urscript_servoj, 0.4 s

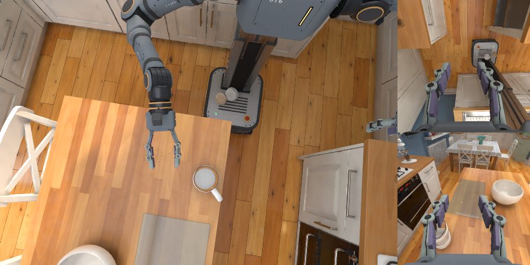R joints 5 56 127 36 -46 27, 596 -276 1335, 93 20 -30, 21 -98 -1, 58. L joints -1 136 118 132 -70 20, 403 337 1339, 0 0 -100, 0 -100 0, 52. Torso joints 927. Camera 625 -173 2062, -17 -3 -98, -16 99 0
servoj([0.0896, 0.9713, 2.2152, 0.6365, -0.8033, 0.4706]) # right
rq_move(115) # right
servoj([-0.0117, 2.3683, 2.0593, 2.3011, -1.2169, 0.3566]) # left
rq_move(130) # left
set_torso([0.927])

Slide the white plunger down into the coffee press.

servoj([0.0632, 0.9799, 2.2099, 0.6479, -0.7192, 0.4388]) # right
servoj([-0.0121, 2.3687, 2.0583, 2.3030, -1.2197, 0.3558]) # left
rq_move(132) # left
